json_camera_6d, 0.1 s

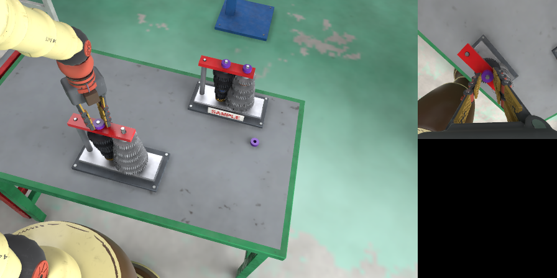R -319 -52 920, -8 53 84, 81 -46 36, 30. Base. Camera 1007, 7 -53 -85
{"arm": {"position": [-0.319, -0.052, 0.920], "rotation": [-0.576, -0.715, 0.396, 0.814, -0.455, 0.362], "gripper": 0.030}, "base": [0.000, 0.000, 0.000]}

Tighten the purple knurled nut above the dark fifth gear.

{"arm": {"position": [-0.317, -0.052, 0.919], "rotation": [-0.247, -0.827, 0.505, 0.966, -0.171, 0.192], "gripper": 0.045}, "base": [0.000, 0.000, 0.000]}
